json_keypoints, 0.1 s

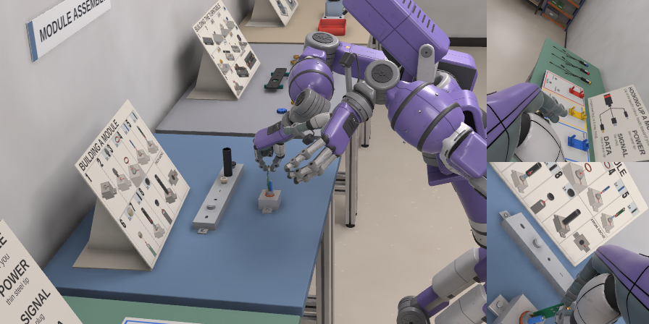R 493 5 109, 6 -31 -95, 100 5 5, 0, tips 16 38 124, 16 56 125, 7 45 62, -10 43 55. L 378 482 372, 90 2 -43, 14 -95 26, 96, tips 15 12 123, 21 -106 124, 4 -106 125, -13 -107 122. Base. Camera 203 1880 988, 17 -89 -41, -99 -17 -5
{"right": {"points": [485.5, 42.2, 222.7, 483.2, 4.4, 108.4, 503.2, 5.4, 109.4], "thumb": [16.4, 38.2, 124.2], "index": [16.4, 56.4, 125.3], "middle": [6.7, 45.0, 62.5], "ring": [-10.4, 43.5, 55.5]}, "left": {"points": [269.3, 480.0, 423.4, 386.0, 426.7, 387.0, 369.2, 537.4, 356.4], "thumb": [15.0, 12.0, 123.1], "index": [21.1, -105.6, 124.2], "middle": [3.9, -106.2, 125.3], "ring": [-12.6, -106.9, 121.5]}, "base": [0.0, 0.0, 0.000]}

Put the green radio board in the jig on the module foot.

{"right": {"points": [485.5, 42.2, 220.7, 483.1, 4.4, 106.4, 503.3, 5.4, 107.4], "thumb": [17.2, 48.3, 121.1], "index": [17.8, 46.1, 121.5], "middle": [6.6, 45.0, 63.2]}, "left": {"points": [269.4, 480.0, 423.3, 386.0, 426.8, 387.0, 369.3, 537.4, 356.3]}}
